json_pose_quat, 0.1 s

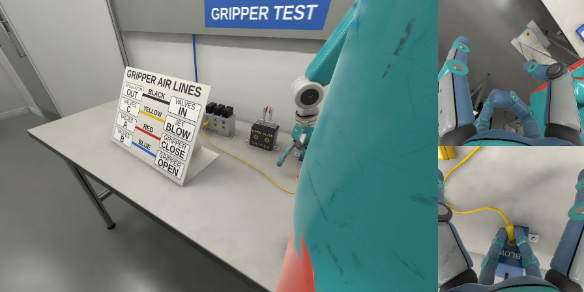R 125 -599 55, -26 -12 -96, 69 -72 -9, 95, tips 0 -95 109, 95 0 109, 0 13 128, -16 0 128. L 414 48 605, 0 0 -100, 0 -100 0, 50, tips 0 32 123, 73 0 123, 0 -32 123, 17 0 79. Base. Head -57 35. Camera 123 -73 412, 44 -69 -58, -84 -54 0
{"right": {"position": [0.125, -0.599, 0.055], "rotation": [0.006, 0.916, 0.375, -0.142], "gripper": 0.095, "thumb": [0.000, -0.095, 0.109], "index": [0.095, 0.000, 0.109], "middle": [0.000, 0.013, 0.128], "ring": [-0.016, 0.000, 0.128]}, "left": {"position": [0.414, 0.048, 0.605], "rotation": [0.000, 1.000, -0.001, -0.001], "gripper": 0.050, "thumb": [0.000, 0.032, 0.123], "index": [0.073, 0.000, 0.123], "middle": [0.000, -0.032, 0.123], "ring": [0.017, 0.000, 0.079]}, "base": [0.000, 0.000, 0.000], "head": [-0.999, 0.618]}

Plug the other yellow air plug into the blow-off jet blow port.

{"right": {"position": [0.126, -0.601, 0.055], "rotation": [0.008, 0.916, 0.375, -0.143], "gripper": 0.080, "thumb": [0.000, -0.095, 0.108], "index": [0.095, 0.000, 0.110], "middle": [0.000, 0.006, 0.125], "ring": [-0.010, 0.000, 0.126]}, "left": {"position": [0.415, 0.047, 0.605], "gripper": 0.049, "middle": [0.000, -0.031, 0.123]}}
